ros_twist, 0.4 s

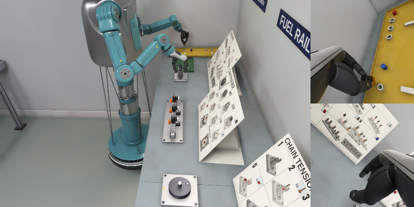R 399 -171 1023, 0 0 -100, 100 0 0, 22, tips 15 21 124, 15 73 125, 6 43 74. L 415 479 947, 1 0 -100, -69 -72 -1, 3, tips 15 -36 124, 16 -63 125, 7 -44 71. Base. Camera 431 -1445 1704, -12 80 -58, 99 11 -6

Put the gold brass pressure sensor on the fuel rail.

right_twist: {linear: {x: 0.000, y: 0.000, z: 0.000}, angular: {x: 0.00, y: 0.00, z: 0.00}}
right_gripper: {position: 0.022}
right_thumb: {thumb_x: 0.000, thumb_y: 0.000, thumb_z: 0.000}
right_index: {index_x: 0.000, index_y: 0.000, index_z: 0.000}
right_middle: {middle_x: 0.000, middle_y: 0.000, middle_z: 0.000}
left_twist: {linear: {x: -0.001, y: 0.002, z: 0.165}, angular: {x: 0.00, y: 0.00, z: 0.00}}
left_gripper: {position: 0.000}
left_thumb: {thumb_x: -0.001, thumb_y: -0.004, thumb_z: 0.000}
left_index: {index_x: 0.000, index_y: 0.003, index_z: 0.000}
left_middle: {middle_x: 0.000, middle_y: -0.001, middle_z: -0.010}
cmd_vel: {linear: {x: 0.000, y: 0.000}, angular: {z: 0.000}}
